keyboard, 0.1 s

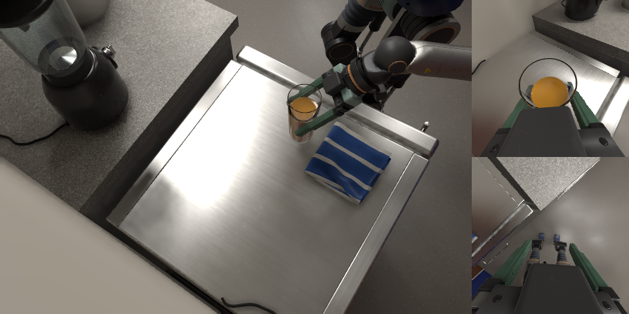R -19 685 840, 0 100 0, -19 0 98, 80. L 60 817 446, -73 66 -14, -19 0 98, 62. Camera 941, -8 91 40, 100 9 0

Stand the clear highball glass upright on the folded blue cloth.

L> d19 f1 s10 x8
